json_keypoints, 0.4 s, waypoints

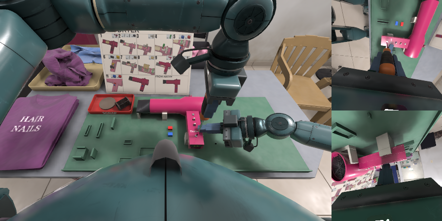R 354 -124 93, 24 86 -46, -96 27 0, 0. L 332 -109 234, 0 0 -100, 99 -12 0, 29. Base. Head 0 52. Camera 104 0 509, 62 0 -78, 0 -100 0
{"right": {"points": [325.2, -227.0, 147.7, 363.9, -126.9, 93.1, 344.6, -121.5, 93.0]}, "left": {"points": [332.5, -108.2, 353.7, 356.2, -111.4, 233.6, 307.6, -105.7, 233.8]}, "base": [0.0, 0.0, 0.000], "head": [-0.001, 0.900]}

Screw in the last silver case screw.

{"right": {"points": [325.2, -227.3, 145.4, 363.4, -127.6, 89.8, 344.2, -122.2, 89.8]}, "left": {"points": [335.8, -106.4, 354.5, 342.6, -99.1, 234.5, 329.3, -114.1, 234.5]}}
